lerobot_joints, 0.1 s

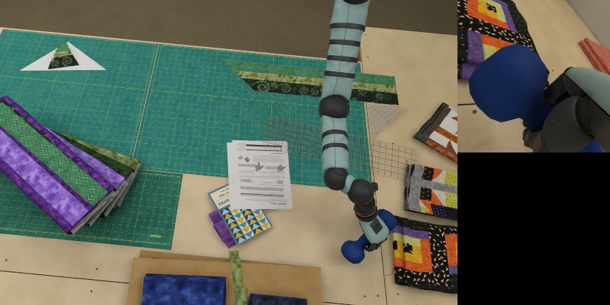R joints 0 41 57 -60 -58 13, 623 159 77, -1 0 -100, 65 76 0, 0, tips 15 39 121, 21 54 124, 5 49 123, -12 58 122, -32 68 109. Torso joints 395. Base. Camera 1011 -327 1296, -47 0 -88, -9 100 4
{"j1.pos": 0.5, "j2.pos": 41.0, "j3.pos": 57.2, "j4.pos": -60.1, "j5.pos": -57.9, "j6.pos": 12.6, "grip.pos": 0, "thumb_x.pos": 15.2, "thumb_y.pos": 39.1, "thumb_z.pos": 120.8, "index_x.pos": 21.1, "index_y.pos": 54.3, "index_z.pos": 124.4, "middle_x.pos": 5.0, "middle_y.pos": 49.1, "middle_z.pos": 122.6, "ring_x.pos": -11.8, "ring_y.pos": 58.4, "ring_z.pos": 121.6, "little_x.pos": -32.4, "little_y.pos": 67.8, "little_z.pos": 109.4, "t1.pos": 395.1, "forward.pos": 0.0, "left.pos": 0.0, "turn_left.pos": 0.0}

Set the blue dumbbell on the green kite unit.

{"j1.pos": 1.1, "j2.pos": 41.7, "j3.pos": 59.2, "j4.pos": -64.0, "j5.pos": -59.0, "j6.pos": 16.4, "grip.pos": 0, "thumb_x.pos": 20.1, "thumb_y.pos": 68.8, "thumb_z.pos": 105.9, "index_x.pos": 19.5, "index_y.pos": 33.1, "index_z.pos": 114.7, "middle_x.pos": 5.0, "middle_y.pos": 44.7, "middle_z.pos": 120.1, "ring_x.pos": -11.0, "ring_y.pos": 53.0, "ring_z.pos": 119.2, "little_x.pos": -32.4, "little_y.pos": 64.9, "little_z.pos": 108.7, "t1.pos": 395.7, "forward.pos": -0.1, "left.pos": -0.2, "turn_left.pos": 0.0}
